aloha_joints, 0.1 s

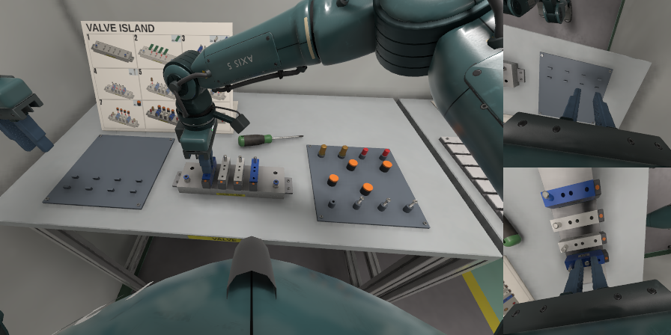R joints 112 -10 -121 73 -55 66 162, 446 101 64, -1 1 -100, -100 4 1, 15. L joints 104 76 -91 102 -84 101 -158, 415 410 155, 0 0 -100, 7 100 0, 24. Torso joints 359. Base. Head 0 48. Camera 108 0 429, 67 0 -74, 0 -100 0
[1.817, 1.322, -1.590, 1.776, -1.464, 1.769, -2.750, 0.22, 1.956, -0.183, -2.114, 1.266, -0.965, 1.153, 2.822, 0.14, 0.359, 0.000, 0.000, 0.000, 0.000, 0.838]

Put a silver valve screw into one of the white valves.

[1.817, 1.322, -1.590, 1.776, -1.464, 1.769, -2.749, 0.22, 1.983, -0.170, -2.092, 1.269, -0.953, 1.183, 2.800, 0.17, 0.359, 0.000, 0.000, 0.000, 0.000, 0.838]
